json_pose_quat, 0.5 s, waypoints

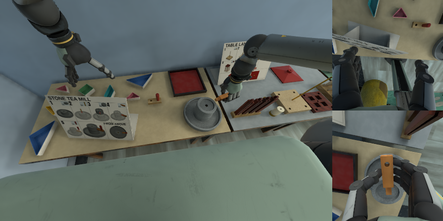R 469 -415 987, 5 -15 -99, -96 -27 -1, 20, tips 0 -20 145, 23 19 146, 0 19 146, -23 18 146. L 505 241 1191, 0 0 -100, 0 -100 0, 126, tips 0 76 145, 23 -74 147, 0 -74 147, -23 -74 147. Base. Camera 120 -10 1546, 47 -7 -88, -14 -99 0
{"right": {"position": [0.469, -0.415, 0.987], "rotation": [0.043, 0.795, -0.602, 0.064], "gripper": 0.020, "thumb": [0.000, -0.020, 0.145], "index": [0.023, 0.019, 0.146], "middle": [0.000, 0.019, 0.146], "ring": [-0.023, 0.018, 0.146]}, "left": {"position": [0.505, 0.241, 1.191], "rotation": [0.000, -1.000, 0.000, 0.001], "gripper": 0.126, "thumb": [0.000, 0.076, 0.145], "index": [0.023, -0.074, 0.147], "middle": [0.000, -0.074, 0.147], "ring": [-0.023, -0.074, 0.147]}, "base": [0.000, 0.000, 0.000]}

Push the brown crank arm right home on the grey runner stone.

{"right": {"position": [0.448, -0.462, 0.936], "rotation": [0.052, 0.722, -0.687, 0.058], "gripper": 0.006, "thumb": [0.000, -0.001, 0.137], "index": [0.023, 0.008, 0.143], "middle": [0.000, 0.008, 0.143], "ring": [-0.023, 0.008, 0.143]}, "left": {"position": [0.505, 0.240, 1.191]}}
